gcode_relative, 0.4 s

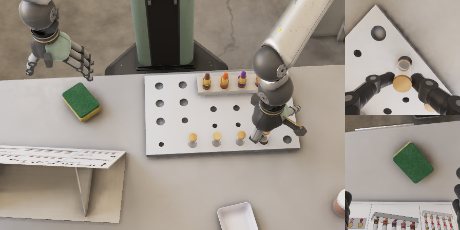R 451 -251 1076, 0 0 -100, 0 100 0, 126, tips 0 -75 145, 23 74 147, 0 74 147, -23 74 147. L 587 259 969, -4 4 -100, 71 -70 -6, 17, tips 0 19 145, 23 -100 132, 0 -17 146, -23 -98 133. Base. Camera 1197 31 2255, -46 0 -89, 3 100 -2

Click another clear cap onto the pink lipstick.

T1 G91 G1 X-0.2 Y0.1 Z0.1
T2 G91 G1 X-55.2 Y1.2 Z47.6 A0.0 B0.0 C0.0 S2.8
T2 M100 (index) 0.0 4.9 3.3
T2 M100 (ring) 0.0 5.8 4.2
